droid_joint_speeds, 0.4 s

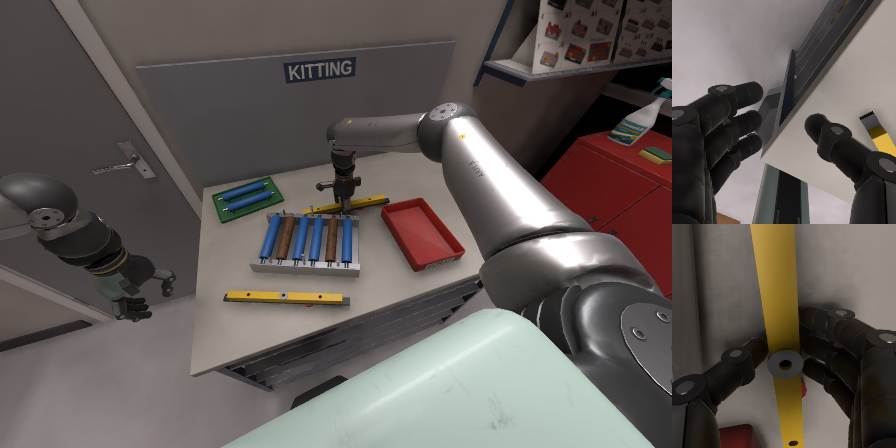R joints 96 26 -123 60 -65 13 138, 677 -305 880, 7 -8 -99, 98 -19 8, 24, tips 0 -21 144, 23 21 146, 0 21 146, -23 21 147. L joints 119 42 -130 111 -68 13 -94, 492 277 966, -3 7 -100, 38 -92 -7, 32, tips 0 25 145, 23 -24 147, 0 -24 146, -23 -24 147. Torso joints 756. Base. Head -23 49. Camera 128 -31 1480, 60 -26 -75, -40 -92 0

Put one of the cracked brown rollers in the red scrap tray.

[0.37, 0.03, -0.04, 0.15, -0.24, 0.20, 0.01, 0.74, 0.000, -0.001, 0.000, 0.000, 0.000, 0.000, 0.000, 0.000, 0.000, 0.000, -0.003, 0.000, 0.01, 0.00, 0.00, 0.01, -0.01, 0.01, 0.00, 0.74, 0.000, 0.000, 0.000, 0.000, 0.000, 0.000, 0.000, 0.000, 0.000, 0.000, 0.000, 0.000, -0.006, 0.000, 0.000, 0.000, 0.00, 0.00]
